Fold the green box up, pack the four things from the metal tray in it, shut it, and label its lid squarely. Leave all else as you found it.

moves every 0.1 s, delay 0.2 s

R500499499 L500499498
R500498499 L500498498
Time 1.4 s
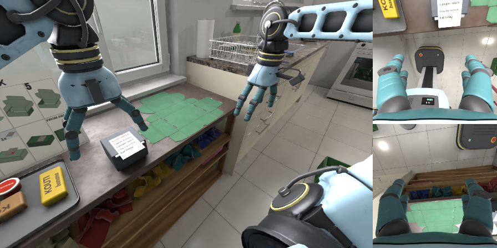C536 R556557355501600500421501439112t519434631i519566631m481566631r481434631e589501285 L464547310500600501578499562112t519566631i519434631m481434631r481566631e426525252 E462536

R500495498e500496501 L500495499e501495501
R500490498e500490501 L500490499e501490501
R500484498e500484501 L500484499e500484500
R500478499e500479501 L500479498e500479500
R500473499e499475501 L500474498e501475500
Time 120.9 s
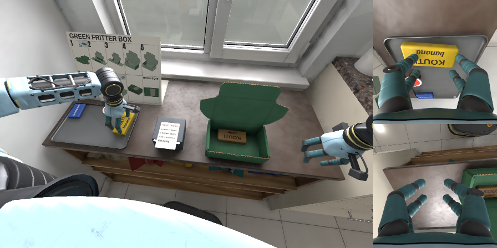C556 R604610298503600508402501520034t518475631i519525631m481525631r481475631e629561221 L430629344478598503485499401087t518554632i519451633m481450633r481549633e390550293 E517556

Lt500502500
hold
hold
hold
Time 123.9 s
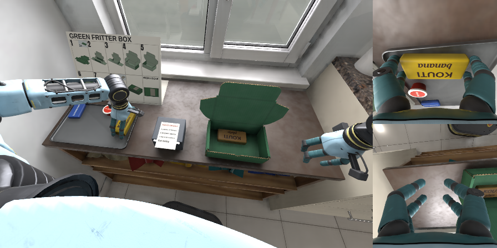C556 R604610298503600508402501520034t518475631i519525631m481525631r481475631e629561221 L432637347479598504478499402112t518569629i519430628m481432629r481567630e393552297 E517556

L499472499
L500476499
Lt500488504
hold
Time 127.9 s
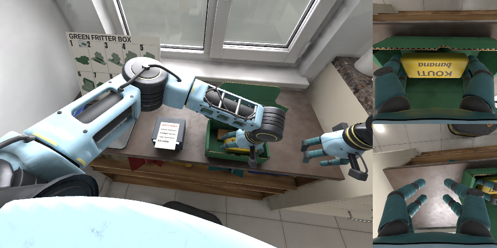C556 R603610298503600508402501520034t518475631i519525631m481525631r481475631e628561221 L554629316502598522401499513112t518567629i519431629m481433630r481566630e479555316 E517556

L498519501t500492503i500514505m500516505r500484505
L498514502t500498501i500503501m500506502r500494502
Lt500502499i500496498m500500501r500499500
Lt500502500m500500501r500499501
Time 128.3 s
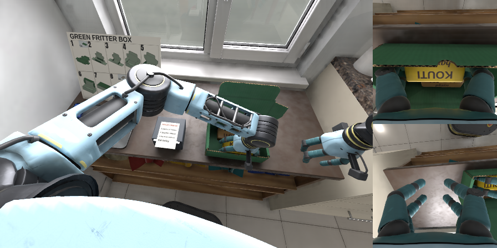C556 R603610299503600508402501520034t518475631i519525631m481525631r481475631e629561222 L554635317503597523401500513112t518567630i519433630m481432629r481568629e480559316 E517556

Lt500503500i500496498m500500501r500500501
Lt500505498i500495497m500500499r500502500
Lt500507496i500491494m500500499r500502499
Lt500505497i500494496
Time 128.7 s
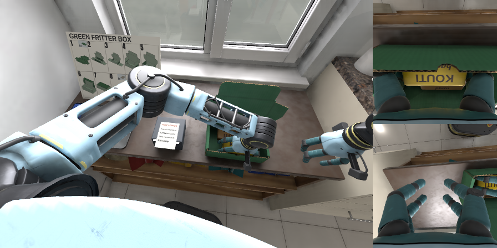C556 R603610299503600508402501520034t518475631i519525631m481525631r481475631e628561221 L554636316502597523401499513112t518571629i519428627m481425627r481574627e480559315 E517556

L499500500t500501499i500499500m500502501r500499500
Lt500498501i500504503m500503501
Lm500504501r500498500
Lm500504501
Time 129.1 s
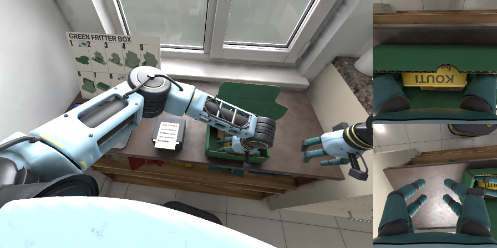C556 R603610298503600508402501520034t518475631i519525631m481525631r481475631e628561221 L554637316502597522401499513112t518575626i519423625m481424626r481575626e480560315 E517556

Lm500503502r500498500
Lm500503502r500498501
hold
hold
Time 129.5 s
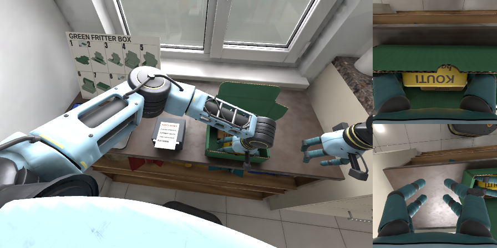C556 R603610298503600508402501520034t518475631i519525631m481525631r481475631e628561221 L554637316502597522401499513112t518574627i519426627m481426626r481574626e480560315 E517556

Lr500498501
Lm500503502r500497502
L498500500
hold
Lm500504502
L498500500
hold
Lm500505503
Lr500497502
L499485499m500506503
L498459497
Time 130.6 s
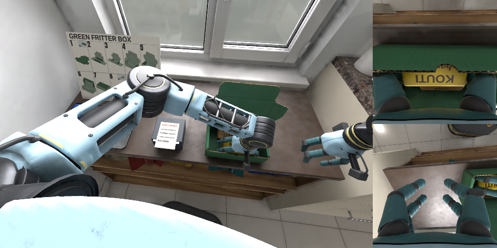C556 R603610298503600508402501520034t518475631i519525631m481525631r481475631e628561221 L554637316502597522401499513112t518574627i519426627m481425626r481574627e480560315 E517556

L489440498
L473438501m500499499r500500499e472466516
L453452507m500497498r500502499
L436470513m500496498
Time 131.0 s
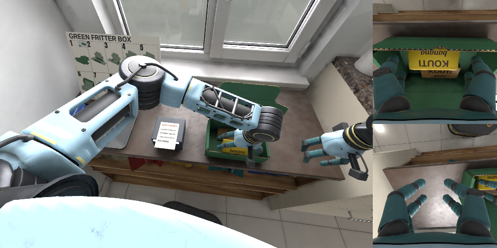C556 R603610298503600508402501520034t518475631i519525631m481525631r481475631e628561221 L552623316503597522401500513112t518574627i519426627m481430629r481572628e477555317 E517556

L424485518t500498501i500502501m500499500r500500501
L419493521499499501500
L418497524499497502500t500495503i500505503m500505503r500495503e420493501
L419499527499496502500t500498501i500501501m500502501r500495502e421492492
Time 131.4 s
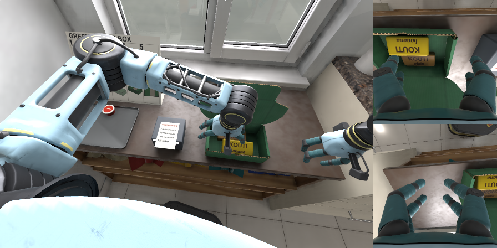C556 R603609298503600508402501519034t518475631i519525631m481525631r481475631e628561221 L527613321504597522401501513112t518573627i519427627m481427628r481573628e451546324 E517556

Re500501500 L420500529498495502500t500494502i500507503m500508503r500489504
L421501529498495501500t500495502i500504502m500505502r500494501
L421501530498495501500i500505502r500495501
L420503530499494501500t500493501m500506501r500496500
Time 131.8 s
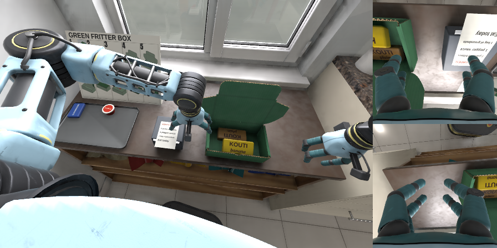C556 R603609298503600508402501520034t518475631i519525631m481525631r481475631e628561221 L500613331502598521400500508112t518567630i519432630m481433630r481564631e423543320 E517556

L420503531499494501500i500507501m500506501r500495500
L420504530499494501500t500495500r500495500
L420504530499495501500t500495500i500512500m500506500r500496500
L420503530499495501500t500495500i500505500m500504500r500496500
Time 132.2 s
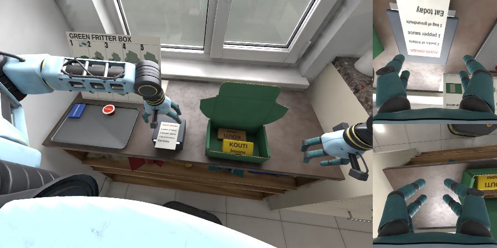C556 R604610298503600508402501519034t518475631i519525631m481525631r481475631e629561221 L473614342501598520400501502105t518560631i519438631m481439631r481559631e401546306 E517556

L420503530499494501500t500490500i500510500m500511500r500495500
L421502531499494501500t500496501i500505501m500505501r500493501
L421503531499494501500t500496500i500504500m500503500r500497500
L421503531500495501500t500496500i500504500m500503500r500491500
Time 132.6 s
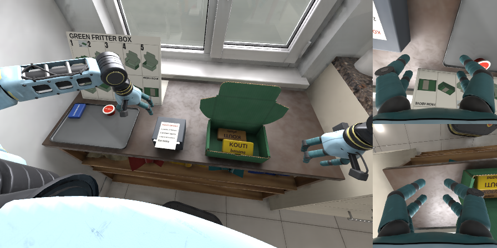C556 R604610298503600508402501519034t518475631i519525631m481525631r481475631e629561221 L450615351500598518400501496090t518552631i519446631m481446632r481555631e391547294 E517556

L421503531500495501500t500490499i500510499m500509499r500490499
L421502531500494501500t500491499m500509499r500490499
L435501525t500495500i500504500m500509500r500496500
L460501515t500497500i500504500m500504500r500497500
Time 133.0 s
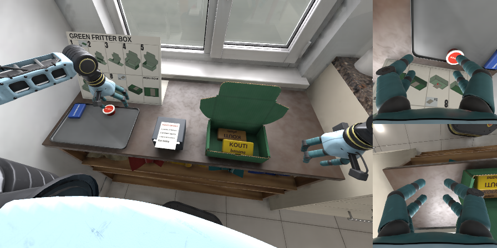C556 R604610298503600508402501520034t518475631i519525631m481525631r481475631e629561221 L419616363499599516401501490072t518544631i519455631m481454631r481544631e386548285 E517556

Lt500497500i500504500m500503500r500496500
L495499501t500493500i500510500m500507500r500491500
L499499499500499501500t500498500i500503500m500503500r500497500
Lt500502500i500499500m500500499r500501500
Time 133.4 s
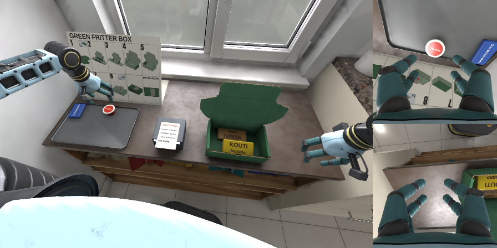C556 R604610298503600508402501520034t518475631i519525631m481525631r481475631e629561221 L409617367498599517401500488063t518539631i519460631m481459631r481540631e386548285 E517556

Lm500498500
L500502499t500502500
L500514498
L501528497
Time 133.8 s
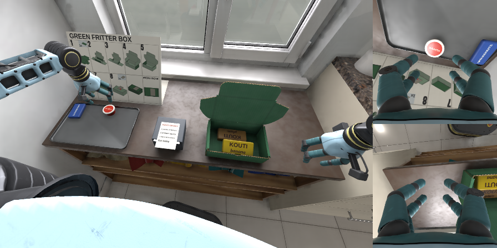C556 R604610298503600508402501520034t518475631i519525631m481525631r481475631e629561221 L409617367497599516401500487064t518541631i519460631m481460631r481540631e386548285 E517556

L501535497
L501534498
L501529498
L500523498
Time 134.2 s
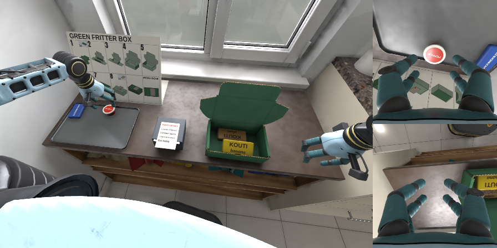C556 R604610298503600508402501520034t518475631i519525631m481525631r481475631e629561221 L410627366497599516401499487065t518541631i519460631m481459631r481540631e387550287 E517556

L500517498
L500512499e502500505
L500507499e501498504
hold
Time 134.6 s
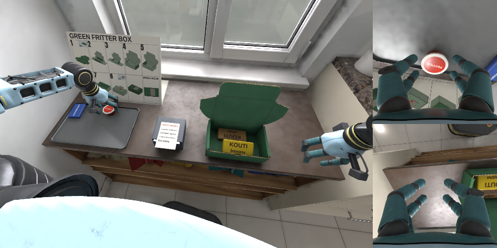C556 R604610298503600508402501520034t518475631i519525631m481525631r481475631e629561221 L409635366497599516401499487065t518541631i519460631m481459631r481540631e388551288 E517556

hold
hold
hold
Lt500495500i500505500m500506500r500495500
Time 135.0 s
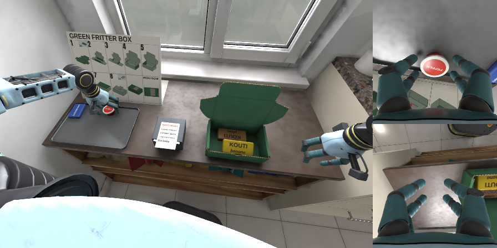C556 R604610298503600508402501520034t518475631i519525631m481525631r481475631e629561221 L410635366497599516401500487065t518541631i519460631m481459631r481540631e388550289 E517556

Lm500510500
L500500499t500495500i500505500m500505500r500495500
Lt500495500i500505500m500505500r500495500
Lt500495500i500505500m500503500r500495500
Lt500498500i500503500r500497500
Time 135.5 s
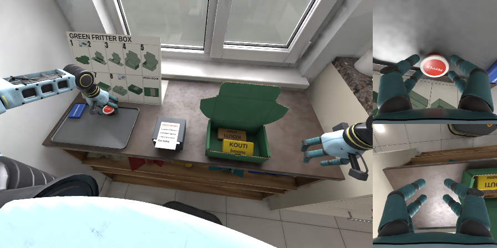C556 R604610298503600508402501520034t518475631i519525631m481525631r481475631e629561221 L410635366497599516401500487054t518535631i519465631m481466631r481535631e388550289 E517556

Lt500494499i500510498m500511498r500490498
Lt500498500i500504499m500504499r500496499
Lt500493499i500509498m500509498r500491498
Lt500490498i500513497m500514497r500486497
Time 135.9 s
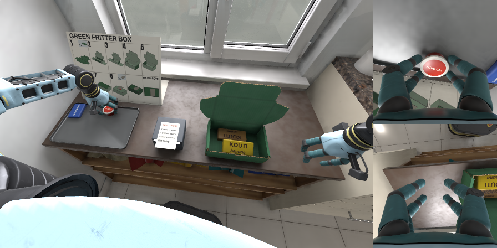C556 R604610298503600508402501520034t518475631i519525631m481525631r481475631e629561221 L410636366497599516401500487042t518530630i519472630m481472631r481529630e388550289 E517556

L500499500t500487497i500518495m500519495r500481495
Li500516496
L500498499
L500495499t500491498
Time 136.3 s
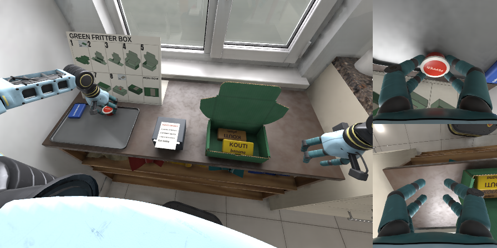C556 R604610298503600508402501520034t518475631i519525631m481525631r481475631e629561221 L409636366497599516401500487035t519526630i519475630m481475630r481527630e388550289 E517556

L500489499
L500479499
L499472499
L499476499
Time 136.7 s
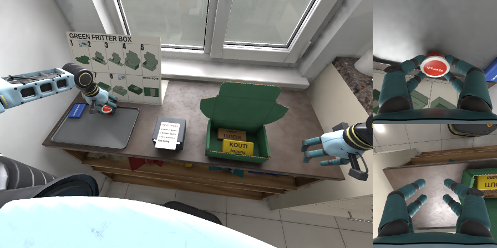C556 R604610298503600508402501520034t518475631i519525631m481525631r481475631e629561221 L410632366497599516401500487035t519526630i519475630m481475630r481527630e388550288 E517556

hold
hold
hold
hold
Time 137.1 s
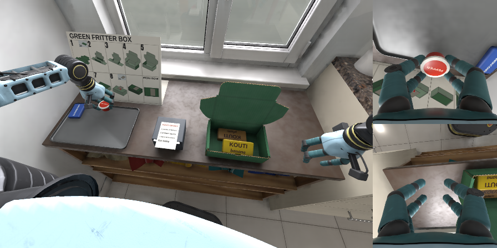C556 R604610298503600508402501520034t518475631i519525631m481525631r481475631e629561221 L409627366497599516401500487035t519526630i519475630m481475630r481527630e387549286 E517556

hold
hold
L501499499
L502499499
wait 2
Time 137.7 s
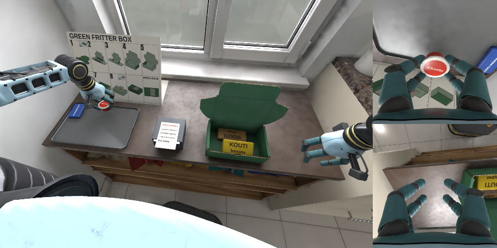C556 R604610298503600508402501520034t518475631i519525631m481525631r481475631e629561221 L409627366497599516401500487035t519526630i519475630m481475630r481527630e387549286 E517556

hold
L517478493500502500500
L536460487500503500500
L556458479500504500500
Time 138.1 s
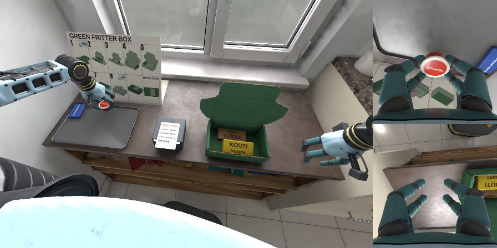C556 R604610298503600508402501520034t518475631i519525631m481525631r481475631e629561221 L410626366497599516401499487035t519526630i519475630m481475630r481527630e387549287 E517556

L569471473500505500500
L576486469500506500500
L578493468500506500500
Re500499501 L579497467499506500500e519494530
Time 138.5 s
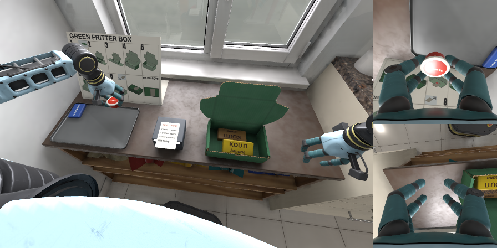C556 R604610298503600508402501520034t518475631i519525631m481525631r481475631e629561221 L432614358498598517400499493034t519526630i519475630m481475630r481527630e387548287 E517556

L579497467499506499500e525492536
L579497467499506499500
L579497467500506499500
L579497466500506499500
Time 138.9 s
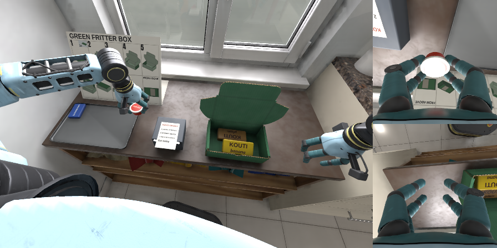C556 R604610298503600508402501520034t518475631i519525631m481525631r481475631e629561221 L459613348499599517400499499034t519526630i519475630m481475630r481527630e395546299 E517556

L580497466500506499500
L580496466500506499500e563494542
L580497467499506499500e568494537
L577498472499506499500e572496531
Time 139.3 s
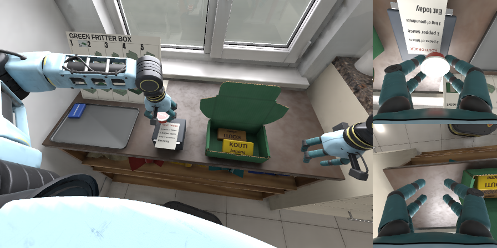C556 R604609298503600508402501520034t518475631i519525631m481525631r481475631e629561221 L483612338500598517400499505034t519526630i519475630m481475630r481527630e407545310 E517556

Re500501501 L573499477500505499500e571500524
L568500485e569501515
L564503491500502499500
L561502497
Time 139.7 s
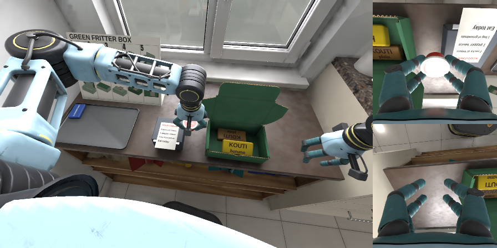C556 R603610298503600508402501520034t518475631i519525631m481525631r481475631e628561221 L512612330500599517401498512034t519526630i519475630m481475630r481527630e436543323 E517556

L558503501
L556504504
L552504505
L537503503i501514497m501517495r501482495
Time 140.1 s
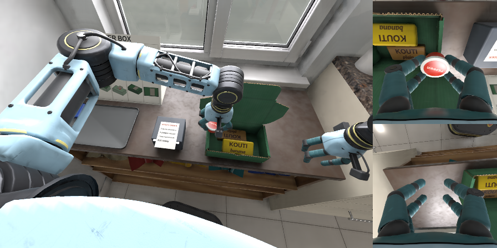C556 R603609298503600508402501520034t518475631i519525631m481525631r481475631e628561221 L530612330500599516401498512034t519526630i519475630m481475630r481527630e452544324 E517556

hold
L505500500
hold
hold
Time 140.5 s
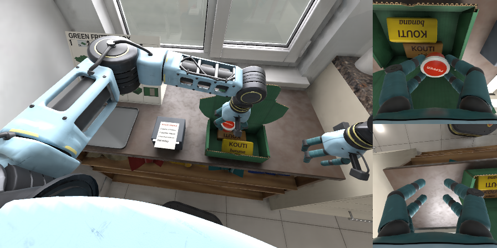C556 R603609298503600508402501520034t518475631i519525631m481525631r481475631e628561221 L542613331501599516401499512034t519526630i519475630m481475630r481526630e465547322 E517556

hold
hold
hold
Li501514496m501517495r501482495
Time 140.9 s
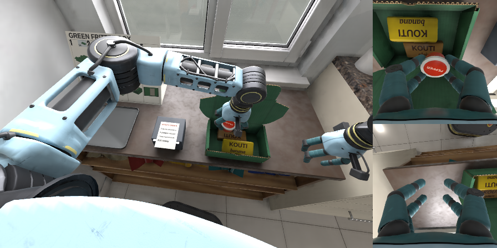C556 R603609298503600508402501520034t518475631i519525631m481525631r481475631e628561221 L542613331501599517401499513034t519526630i519475630m481475630r481526630e465547322 E517556

L498500500i501514496m501517495r501482495
Li501514496m501517495r501482495
Li501514496m501517495r501482495
Li501514496m501517495r501482495
L499499499i501514496m501517495r501482495
Li501514496m501517495r501482495
L499507500i501514496m501517495r501482495
L499522501i502514496m501517495r501482495
L499532502i502514496m502517495r502482495e506514498
L499534502i502514496m502517495r502482495e504513498
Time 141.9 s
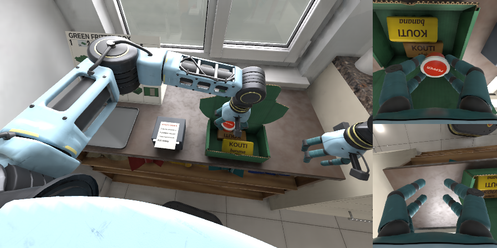C556 R603609298503600508402501520034t518475631i519525631m481525631r481475631e628561221 L542615331501599517401499513034t519526630i519475630m481475630r481526630e465548322 E517556

L499528500i502514496m502517495r502482495
L499521500i502514496m502517495r502482495
L499513500t500496499i501507498m501509498r501491498
Lt500501500i500499500m500499500r500501500
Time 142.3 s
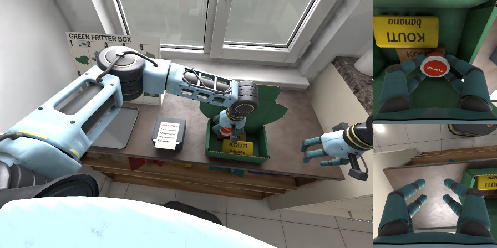C556 R603609298503600508402501520034t518475631i519525631m481525631r481475631e628561221 L542626332501599517401499513034t519526630i519475630m481475630r481526630e467553321 E517556

L499502499t500502500i500498500m500498500r500502500
Lt500504500i500496500m500496500r500504500
Lt500510500i500489500m500489500r500509500
Lt499512501i500487501m500488500r500511501
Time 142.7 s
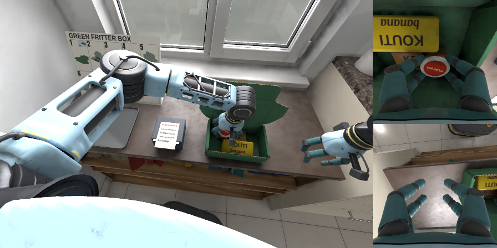C556 R603609298503600508402501520034t518475631i519525631m481525631r481475631e628561221 L542629332501599517401499513038t519528630i519473630m481473631r481529630e467554321 E517556

Lt499507501i500491501m500492500r500507501
Li500496500
hold
hold
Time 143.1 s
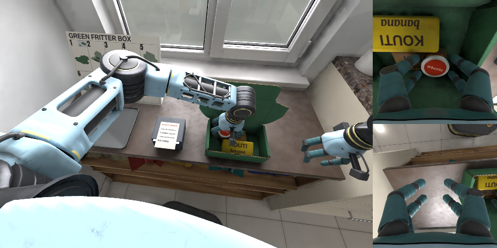C556 R603609298503600508402501520034t518475631i519525631m481525631r481475631e628561221 L542629332501599517401499513059t518538631i519462631m481462631r481538631e467554321 E517556

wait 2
L494473496
L485449492
L462449488
L438466486e439479509
Re500500501 L421484488500498500500e427485505
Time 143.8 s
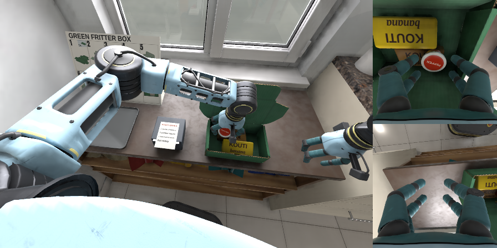C556 R603609298503600508402501520034t518475631i519525631m481525631r481475631e628561221 L540622331501599517401499512059t518538631i519462631m481462631r481538631e464550322 E517556

L415492491499496501500t500502500i500498500m500498500r500502500e422490497
L413497497499491501500e420495489
Re500502501 L414498504499485501500t500504500i500497500m500496500r500503500e421497481
L414501512499479501500e423499472
